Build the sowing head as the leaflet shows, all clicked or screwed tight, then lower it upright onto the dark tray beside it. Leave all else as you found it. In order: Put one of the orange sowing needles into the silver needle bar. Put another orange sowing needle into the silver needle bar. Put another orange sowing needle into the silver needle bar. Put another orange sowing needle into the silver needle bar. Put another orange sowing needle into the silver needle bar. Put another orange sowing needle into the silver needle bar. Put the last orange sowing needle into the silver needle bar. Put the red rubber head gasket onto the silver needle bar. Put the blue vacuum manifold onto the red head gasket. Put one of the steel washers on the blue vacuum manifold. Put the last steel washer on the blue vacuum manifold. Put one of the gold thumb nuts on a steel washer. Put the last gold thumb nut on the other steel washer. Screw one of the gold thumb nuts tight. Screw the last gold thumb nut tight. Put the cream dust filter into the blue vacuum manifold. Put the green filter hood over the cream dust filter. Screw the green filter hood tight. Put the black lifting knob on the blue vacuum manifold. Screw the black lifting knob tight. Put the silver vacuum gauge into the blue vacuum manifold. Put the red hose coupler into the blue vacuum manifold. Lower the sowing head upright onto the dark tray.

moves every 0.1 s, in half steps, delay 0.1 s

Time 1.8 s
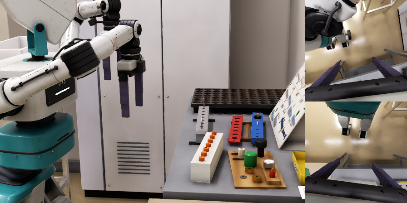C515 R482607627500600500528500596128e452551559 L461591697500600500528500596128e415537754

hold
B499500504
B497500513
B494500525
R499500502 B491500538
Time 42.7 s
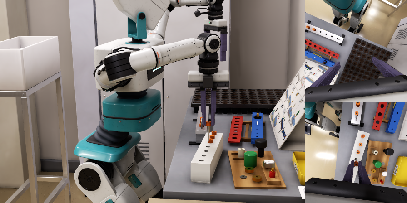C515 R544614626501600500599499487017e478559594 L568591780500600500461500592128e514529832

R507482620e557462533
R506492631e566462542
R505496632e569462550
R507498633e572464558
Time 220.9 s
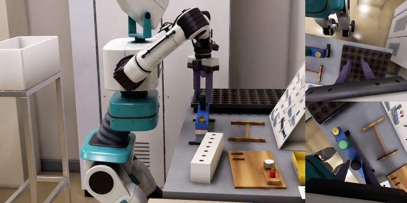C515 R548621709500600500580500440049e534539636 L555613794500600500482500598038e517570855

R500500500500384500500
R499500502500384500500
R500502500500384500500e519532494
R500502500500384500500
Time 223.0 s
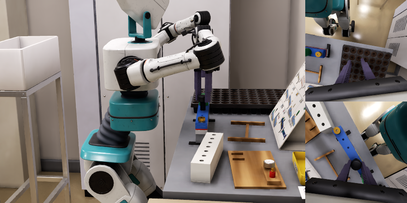C515 R548621709500600500431499573038e545562634 L555613794500600500482500598038e517570855

hold
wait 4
R500500500498550499500
R500500500498598499500e490472497
R501500498500614500500
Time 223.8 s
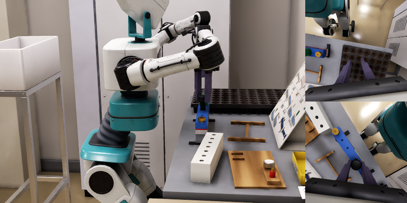C515 R548621709500600500452499588038e544560634 L555613794500600500482500598038e517570855

R500500500498616499500
R500500500497618501500e487468503
R500500500499616502500
R500500500497616501500
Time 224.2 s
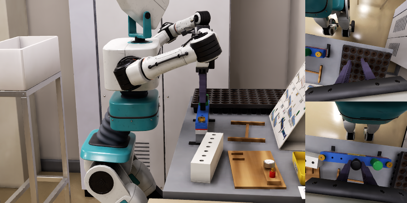C515 R548621709500600501538499592038e541554633 L555613794500600500482500598038e517570854

R500500500497616501500e486464506
R500500500499616502500
R500500500499616502500
R500500500499618502500e482464509
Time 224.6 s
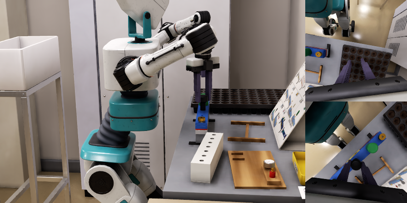C515 R548621709501600501596499529038e538547634 L555613794500600500482500598038e517570855

R500500500499618502500
R500502500499616502500
R500500500499616502500e478464513
R500502500501616503500
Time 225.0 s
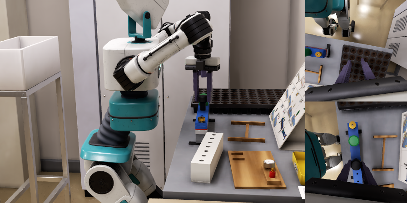C515 R548621709501600500583499444038e533538637 L555613794500600500482500598038e517570855

R500502500501616503500
R500502500501616503500e474462516
R500502500502616501500
R500502500500616500500
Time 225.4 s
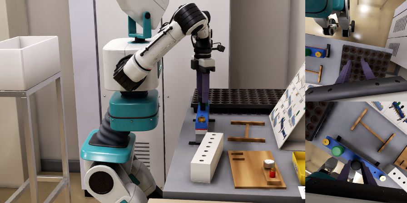C515 R548621709500600500509500400038e527530641 L555613794500600500482500598038e517569855

R500502500500616500500
R500502500500616500500
R500502500500608500511e462462532
R500502500500568500500
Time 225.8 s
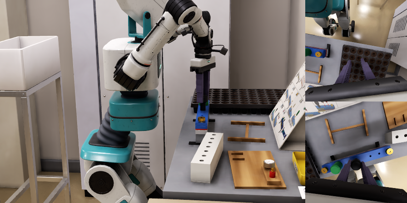C515 R548621709499600500429500430038e520522647 L555613794500600500482500598038e517570855

hold
R500500500500502500500
R500500500500492500500
R500500500501450498500
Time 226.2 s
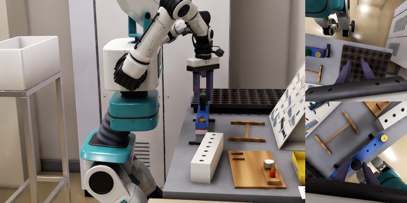C515 R548621709499600500417500445049e519521647 L555613794500600500482500598038e517570854

R500500500501406498500
R500500500500386500500
R502500501500384500500
R502500501500384500500
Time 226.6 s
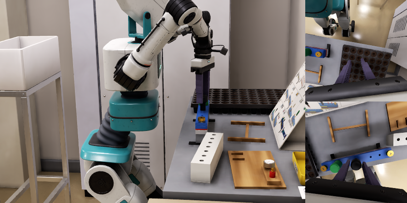C515 R548621709500600500472500404049e527529641 L555613794500600500482500598038e517570854

R501500498500384500500e528534480
R500500500500384500500
R500500500500384500500
R500500500502384501500e521538484
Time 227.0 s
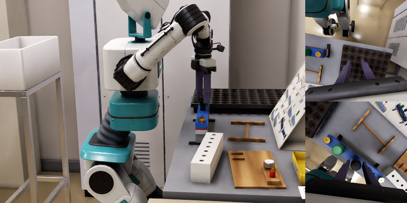C515 R548621709500600500556500417049e533538637 L555613794500600500482500598038e517569855

R500500500502384501500
R500500500501384498500
R500500500500384500500e520532492
R500502500500384500500
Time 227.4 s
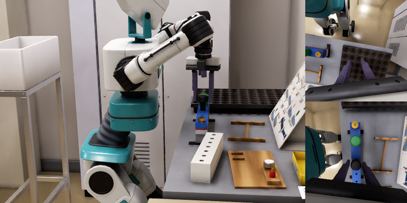C515 R548621709500600500600500492049e537545635 L555613794500600500482500598038e517570854

R500502500500384500500
R498500499500384500500e515530496
R500500500500384500500
R500500500500384500500
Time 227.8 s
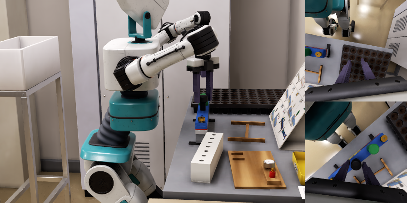C515 R548621709500600500569500572049e541553634 L555613794500600500482500598038e517569855

R500500500500384500500e512528499
R500500500500384500500
R500500500500384500500e512526504
R500502500500384500500
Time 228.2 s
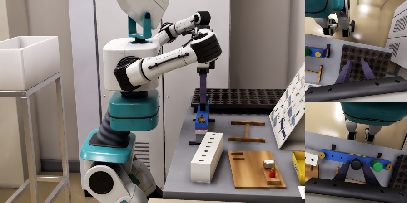C515 R548621709500600500488500599049e544559634 L555613794500600500482500598038e517570855

R500502500500392500460
R500500500500432500460
R500500500500476500460
hold
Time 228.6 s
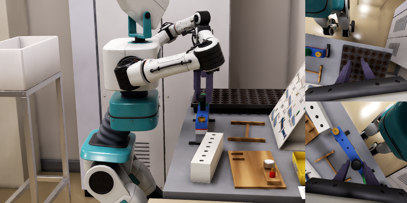C515 R548621709500600500431499573049e545564634 L555613794500600500482500598038e517570855

R500500500500502500460
R501500498498502499490
R500500500498500499490e497488501
R501500498500500500490e496492498
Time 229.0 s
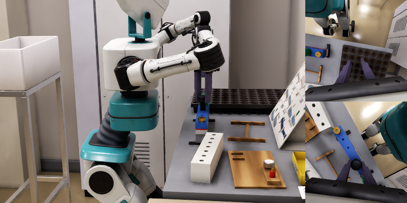C515 R548621709500600500431499573038e545563634 L555613794500600500482500598038e517570855

hold
hold
hold
hold
R500500500498550499500
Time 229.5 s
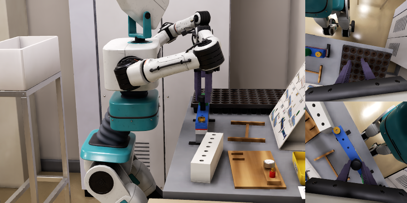C515 R548621709499600501431499573038e545562634 L555613794500600500482500598038e517570855

R500500500498598499500
R500500500498614499500e489470499
R501500498498616499500
R500500500497618501500
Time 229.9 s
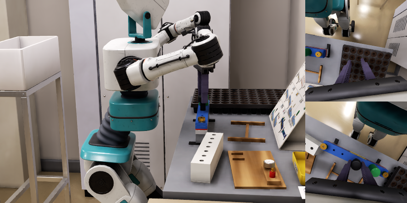C515 R548621709500600501505499600038e543557633 L555613794500600500482500598038e517570854

R500500500497616501500e487466503
R500500500497616501500
R500500500497616501500
R500500500499616502500e484466505
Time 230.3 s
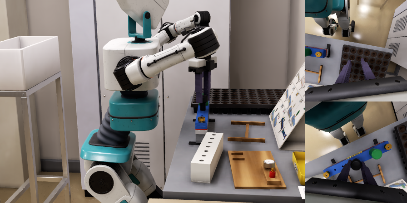C515 R548622709500600501581499559038e540551634 L555613794500600500482500598038e517569855

R500500500499616502500
R500500500499618502500
R500500500499618502500e483466512
R500500500498616504500
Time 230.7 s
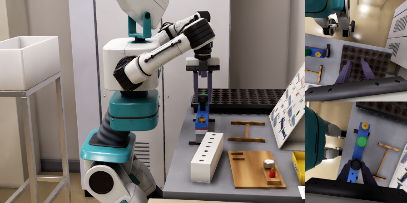C515 R548622709501600500597499474038e536543635 L555613794500600500482500598038e517570855

R500500500501616503500e479466514
R500500500501616503500
R500500500501616503500
R500500500501616503500e474464516
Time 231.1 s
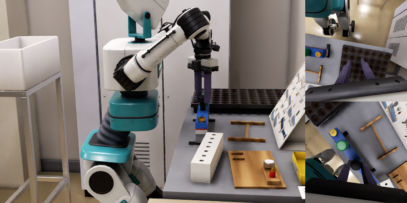C515 R548622709500600499541499409038e531535638 L555613794500600500482500598038e517570855

R500500500502616501500
R500500500502616501500
R500500500500616500500
R500500500500616500500e463458529
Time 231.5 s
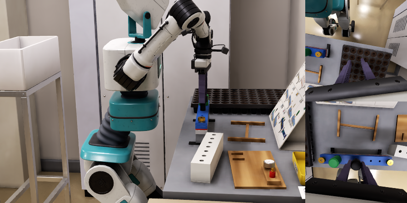C515 R548622709499600500455499411038e525527643 L555613794500600500482500598038e517570854

R500500500501608498511
R500500500501568498500
R500500500500524500500
hold
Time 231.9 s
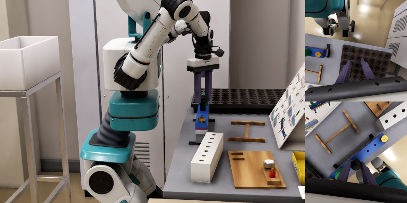C515 R548622709499600500416499446042e520522647 L555613794500600500482500598038e517570855

hold
hold
R500500500501490498500
R500500500501450498500
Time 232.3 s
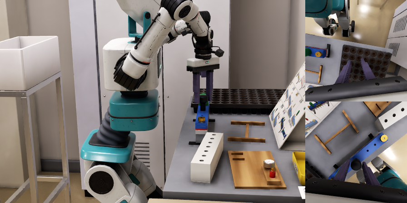C515 R548622709500600500418500443049e520522647 L555613794500600500482500598038e517570855

R500500500500406500500
R502500501500388500500
R503500499500384500500
R501500498500384500500e529538479
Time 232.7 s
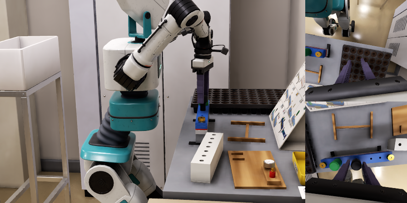C515 R548622709500600500483500402049e527530641 L555613794500600500482500598038e517570855

R500500500500384500500
R499500502500384500500
R500502500500384500500e524536483
R501502498502384501500
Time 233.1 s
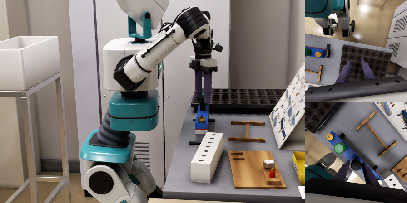C515 R548622709500600500565500424049e533538637 L555613794500600500482500598038e517570855

R498500499502384501500
R500500500500384500500e521532490
R500500500500384500500
R499500502500384500500
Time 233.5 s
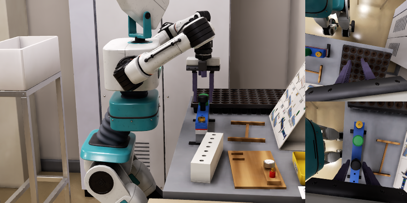C515 R548622709500600500600500503049e538546635 L555613794500600500482500598038e517569855

R500502500500384500500e514530494
R500502500500384500500
R500500500500384500500
R500500500500384500500e513526497
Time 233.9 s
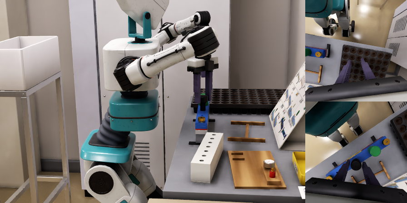C515 R548622709500600500561500579049e541553634 L555613794500600500482500598038e517570855

R500500500500384500500
R500500500500384500500
R500500500500384500500e511526501
R500500500500384500500
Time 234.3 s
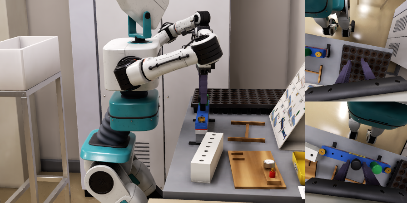C515 R548622709500600500477500597049e544559634 L555613794500600500482500598038e517570855

R498500499500392500486
R500502500500432500500
hold
R500500500
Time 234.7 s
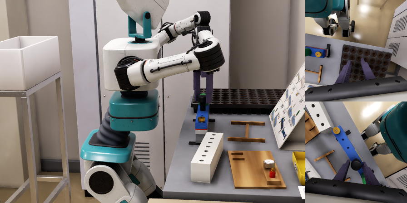C515 R548622709500600500431500573041e546564634 L555613794500600500482500598038e517570855

hold
hold
hold
R500498500500500500495
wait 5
R501496498
hold
hold
R501496498500550500500e494482499
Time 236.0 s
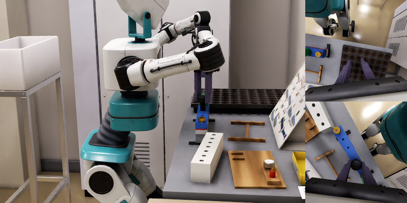C515 R548622709500600500431500573039e545564634 L555613794500600500482500598038e517570855

R501496498500598500500
R500498500500616500500
R500498500499618502500e487468500
R500498500499616502500
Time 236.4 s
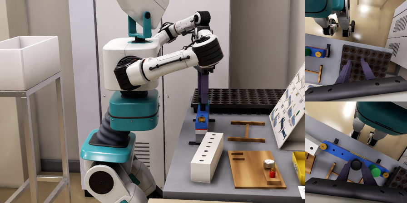C515 R548622709500600500506500600039e543558634 L555614794500600500482500598038e517570855

R500498500498616499500
R500498500498616499500e486466502
R500498500499616502500
R500498500499618502500
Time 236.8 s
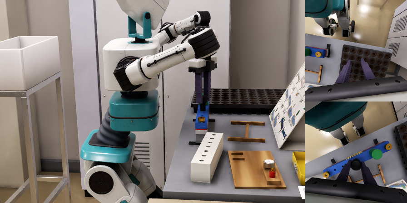C515 R548622709500600501581500559039e540551634 L555613794500600500482500598038e517570854

R500498500499618502500e483464507
R500498500499616502500
R500498500499616502500
R500498500499616502500e481464511
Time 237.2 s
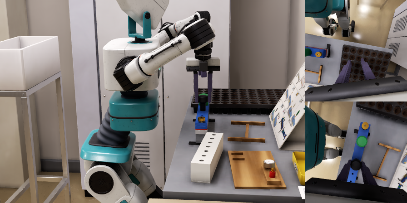C515 R548622709500600501597500474039e536544635 L555613794500600500482500598038e517570854

R500498500499616502500
R500498500499616502500
R500498500499616502500e475462514
R500498500500616500500
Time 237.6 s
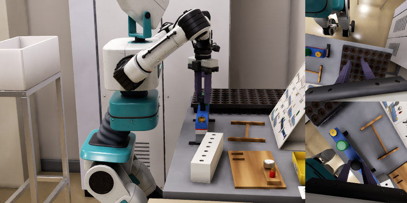C515 R548622709500600500541500409039e532535638 L555613794500600500482500598038e517570855

R500498500500618500500
R500498500500618500500
R500498500500616500500e464458527
R500498500498616499500
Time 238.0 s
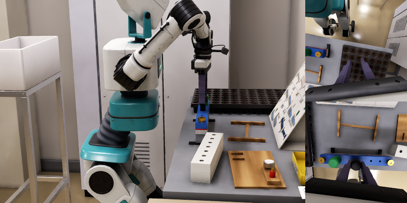C515 R548622709500600501456500410040e525527642 L555613794500600500482500598038e517570855

R500498500498612499500
R500498500500572500500
R500498500502528501500
hold
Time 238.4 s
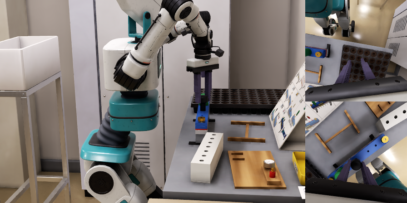C515 R548622709500600500417500444039e520522646 L555613794500600500482500598038e517570854

hold
R501498498498504499514
hold
hold
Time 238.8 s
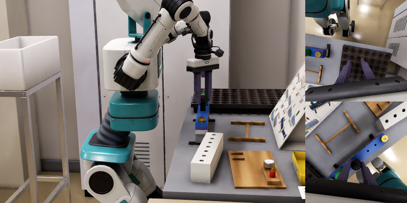C515 R548622709500600500417500444047e520522647 L555613794500600500482500598038e517570855

R500500500
R500492500
R500478500
R502454496500498500500
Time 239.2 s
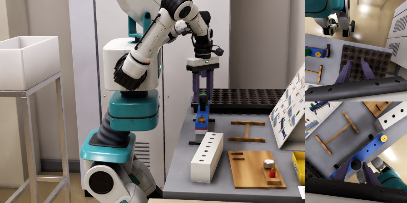C515 R548619709500600500416500445053e519521646 L555613794500600500482500598038e517570855

R503430490500496500500
R509434473500490500494
R521460445499482502500
R529494419499476502500
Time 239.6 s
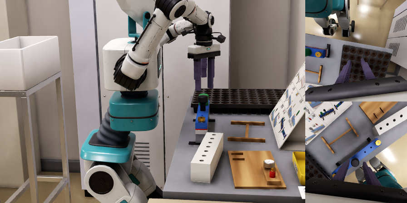C515 R550607702500600500421500439053e515522638 L555613794500600500482500598038e517570855

R538520398500470500500
R540530388500466500500
R540534388500464500500e496566413
R540534388498464499500e493570420
